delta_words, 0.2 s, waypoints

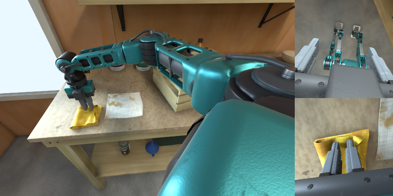R -263 408 402, 1 100 0, 99 -1 17, 14. L -311 194 34, 0 100 0, 63 0 77, 94. Camera 439, 0 67 75, 100 0 0

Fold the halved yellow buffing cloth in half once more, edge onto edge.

R right 21 down 11 away 6 L right 0
